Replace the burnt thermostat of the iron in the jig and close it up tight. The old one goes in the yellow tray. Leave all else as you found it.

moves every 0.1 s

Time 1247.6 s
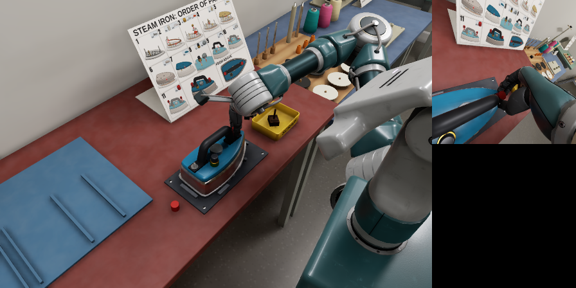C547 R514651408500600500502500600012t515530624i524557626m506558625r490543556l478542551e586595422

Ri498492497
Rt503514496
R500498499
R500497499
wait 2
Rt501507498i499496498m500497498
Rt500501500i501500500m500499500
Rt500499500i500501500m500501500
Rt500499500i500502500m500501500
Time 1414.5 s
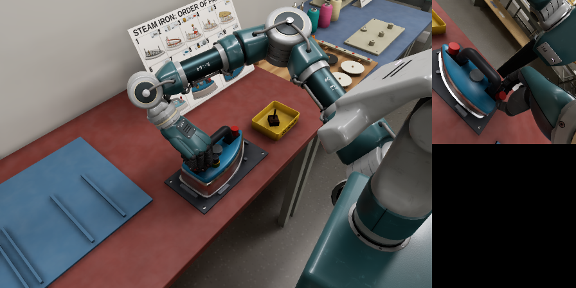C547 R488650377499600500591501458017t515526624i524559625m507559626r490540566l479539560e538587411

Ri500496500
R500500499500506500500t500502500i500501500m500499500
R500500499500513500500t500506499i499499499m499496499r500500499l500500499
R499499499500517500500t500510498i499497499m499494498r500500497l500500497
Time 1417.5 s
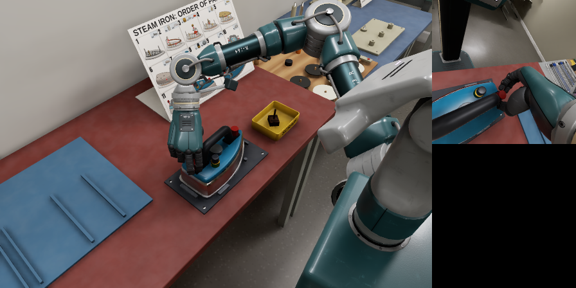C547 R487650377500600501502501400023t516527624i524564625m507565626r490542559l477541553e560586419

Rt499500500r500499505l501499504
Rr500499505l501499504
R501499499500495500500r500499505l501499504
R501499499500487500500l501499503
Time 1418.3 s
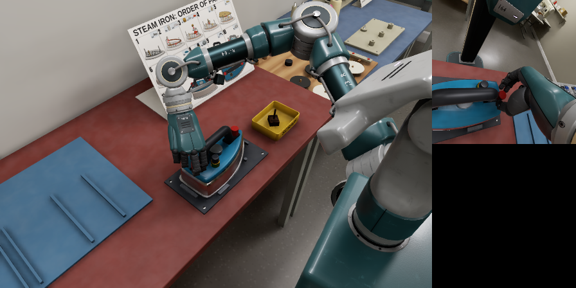C547 R488650377499600500535500406025t515527624i524566625m507567626r490540566l479539559e553587417

R501499499500482500500
R501500499500482500500
R501500499501481500500
R500499499501481500500
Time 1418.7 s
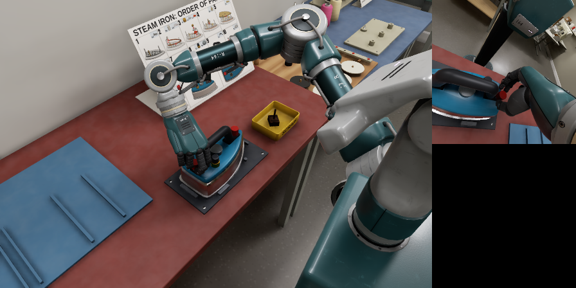C547 R488650378499600500560501420025t515527624i524566625m507567626r490540566l479539559e547587415

R500500498500482500500
R501500499500482500500
R501500499500482500500e488498494
R500500499500482500500
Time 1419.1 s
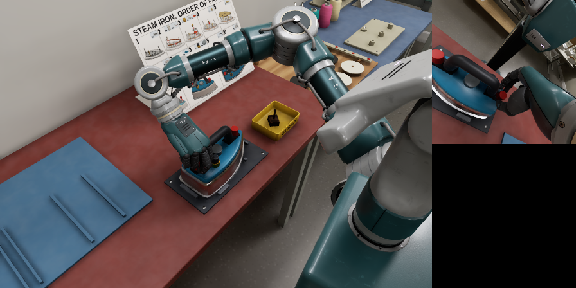C547 R488650378499600499579500439025t515527624i524566625m507567626r490540566l479539559e542587413

R500500499501482500500
R501500499501482500500
R501499498500487499500
hold
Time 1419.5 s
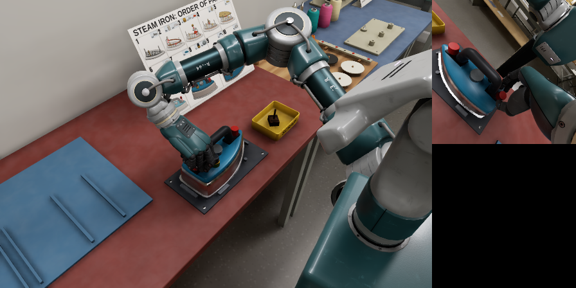C547 R488650378500600499591500458025t515527624i524566625m507567626r490540566l479539559e538587411

R501500499500499500500
R501500499
Rm500498499
Rt500504500i500496500m500494499
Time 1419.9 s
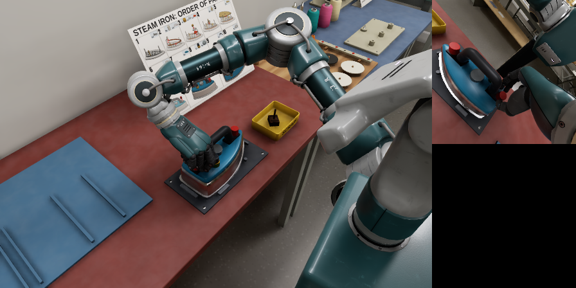C547 R488650378499600499591500458024t515527624i524566625m507566625r490540566l479539559e538587411

Rm500495500
Rt500504500i500496500m500496500
Rt500499500i500496500m500495500
Ri500496500m500495500
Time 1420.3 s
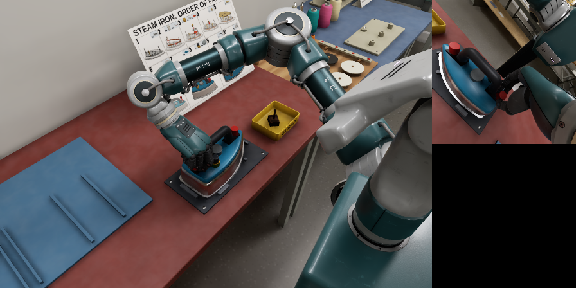C547 R488650378499600499591500458017t515528624i524560625m507560625r490540566l479539559e538587411

Ri500496500m499500500
R500500499501506500500i500496500
R499500499501513500500i500495500m500501500
R499499499500517500500t500505499i500499499m500497499
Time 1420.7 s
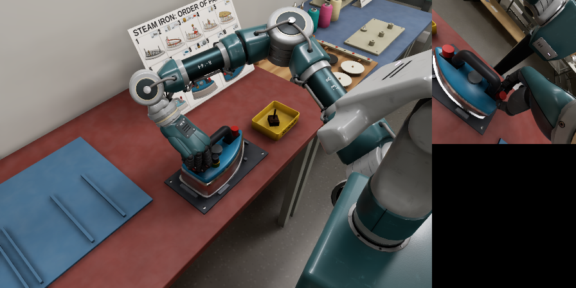C547 R488650378500600500585500447016t515527624i524558626m506560626r490540566l479539559e539587412

R499499499500518500500t501509498i499497498m500495498r500500498l500500498
R499500499500519500500t501510498m500494498r500500497
R499499499500519501500t501507499r500500497l501500497
R500499499500518501500t501507499i499495499m500493498r500500497
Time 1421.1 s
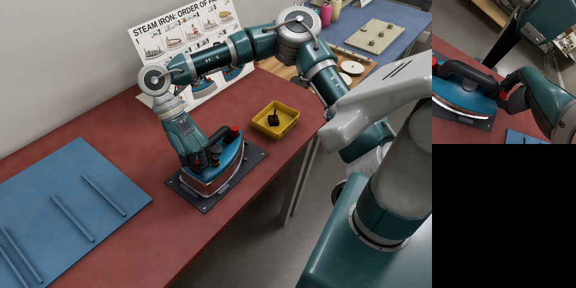C547 R488650378499600500566501425014t515531624i524559625m507560626r490540563l479539557e544588414

R500500498500518500500t501508498i499494498m499492497r500500497l501501498e513498504
R500500499500519500500t501509497r500500497l500500498
R499500499500519500500r500500497l500500498
R500499499500518500500l500500498
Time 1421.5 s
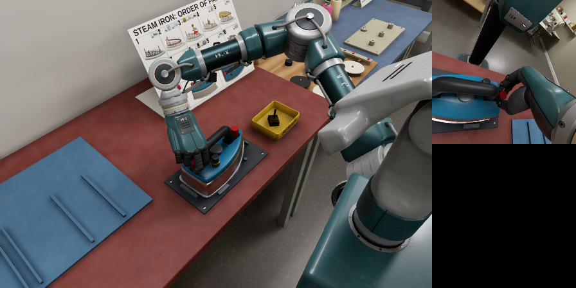C547 R488650378500600500543500410013t515531624i524558625m506559626r490540559l479540554e549587416

R500499499500518501500r500501497l500501498
R499499499500518501500
R499499499500518500500
R499499499500519500500t500509498r499501499l500501499
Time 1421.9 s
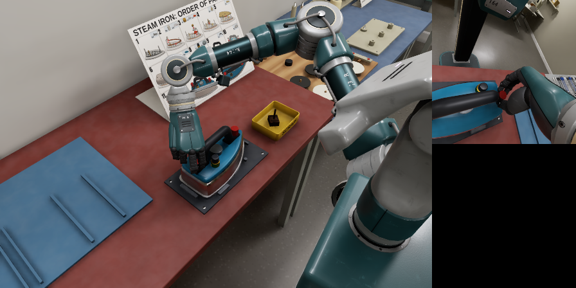C547 R488650378500600500517500401013t515531624i524558625m506559626r490541557l479541552e556587418

R500499499500519501500
R500499499500513501500
Ri498495499r500502499
R500499499501501500500m500493497
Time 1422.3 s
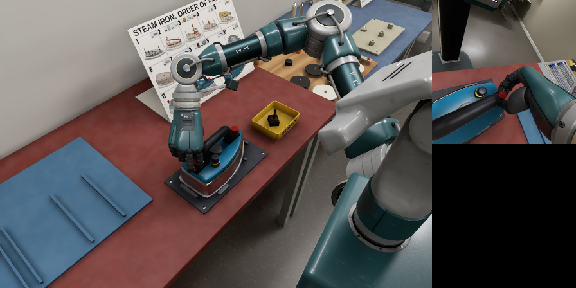C547 R488650378499600500502500400010t515533624i524557625m506558625r490543556l479542551e561587419

hold
Ri499495498m500492497
Rt499507498m500493497
Rt500503499i500498499m500497498
Rt500499500i500501500m500501500
Ri500501500m500501500
Rt500498500i500502500m500502500
Rt500498500i499502500m500502500
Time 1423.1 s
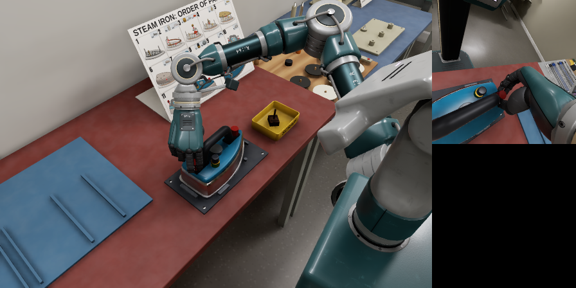C547 R488650378499600500501500400014t515531624i524559625m506560626r490543556l479542551e561586419

Rt500496500i499504500m500504500
Rt500496500i500508500m500506500r500498504l500499504
Rt500498500r500497506l500498505
Ri501504500r500498507l500498505
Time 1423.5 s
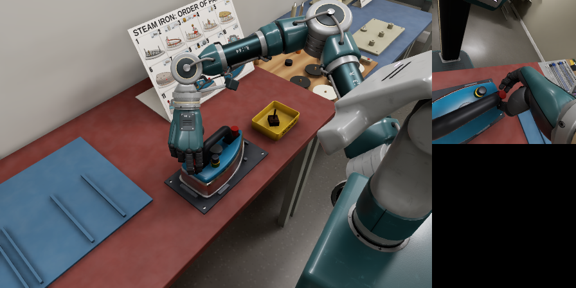C547 R488650378499600501501501400025t515527624i524567625m506566626r490541561l479540556e561586419

Rr500499506l500499504
R500500498500494500500
R501500498500487500500r500500502l501500502e488500498
R500500498500483500500r500500501
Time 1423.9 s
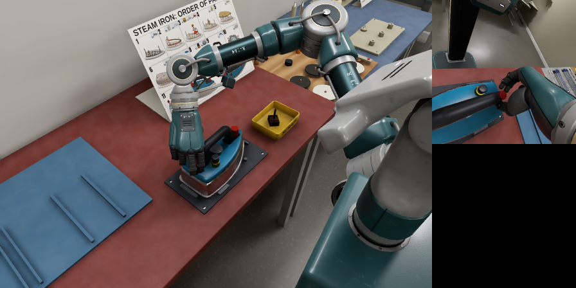C547 R488650378499600500514500401025t515527624i524567625m506567626r490540565l479539559e559586419

R500500499500481500500
R501500499500481500500
R501500499500482500500
R500500498500482500500
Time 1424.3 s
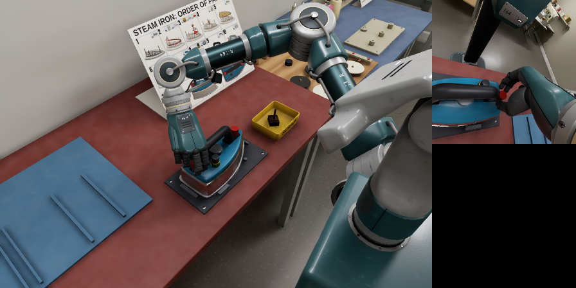C547 R488650378499600500541500409025t515527624i524567625m506567626r490540566l479539559e552587417

R500500498501481499500
R500500499501481500500
R500500499500482500500
R501500499500482500500e486499494
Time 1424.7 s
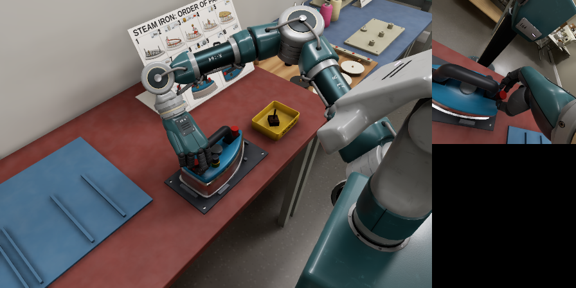C547 R488651378499600499565500424025t515527624i524567625m506567626r490540566l479539559e546588415

R501499498500482500500
R501499498501482500500
R501500499501481500500
R500500499500481499500
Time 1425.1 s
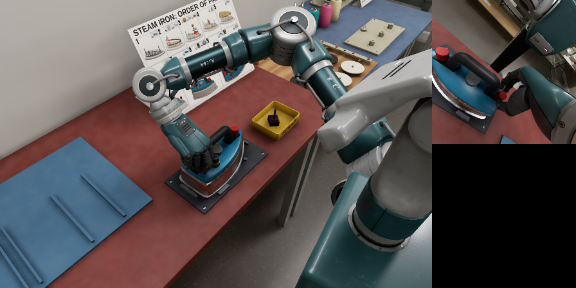C547 R488650378499600500584501445025t515527624i524567625m506567626r490540566l479539559e541587413

R500500499500482499500
R501500499500488500500
R501499499501495500500
hold
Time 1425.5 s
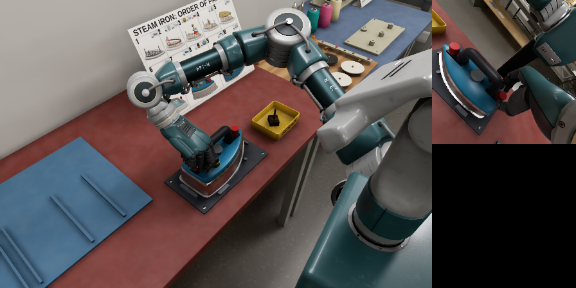C547 R488650378500600500591500458025t515527624i524567625m506567626r490540566l479539559e538587411

R500500498500500500500
hold
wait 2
Rt500502500i500497500m500495499
Rt500503500i500496500
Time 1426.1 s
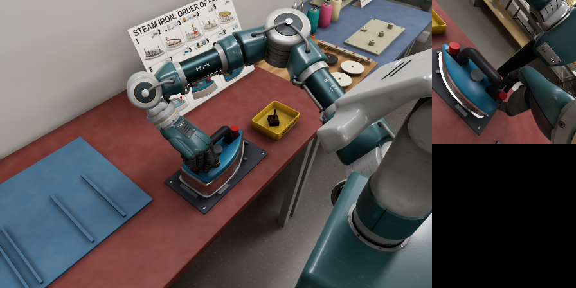C547 R488651378500600499591500458024t515527624i524566625m506565625r490540566l479539559e538588411

Rt500503500i500496500m500495500
Rt500498500i500496500m500496500
Ri500496500m500496500
Ri500495500m500495500
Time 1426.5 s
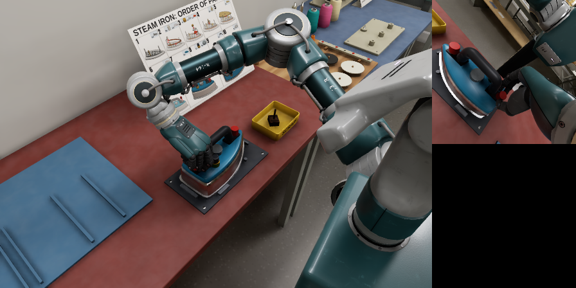C547 R488651378500600499591500458018t515527624i524561625m506559625r490540566l479539559e538588411

Ri500495500m500495500
Ri500495500m500501500
Ri500495500
Ri499494500
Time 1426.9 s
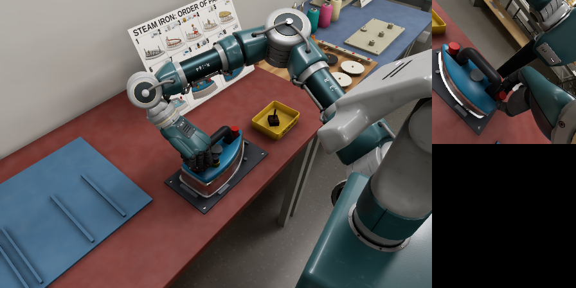C547 R488650377500600499591500458016t515526624i524556626m506558625r490540566l479539560e538588411

Rt500502500i499499499m500499499
Rt501507499i499497498m500495499r500500499l500500499
Rt501511498i499496498m500493498r500500497l500500497
Rt501508499m500495499l501500497
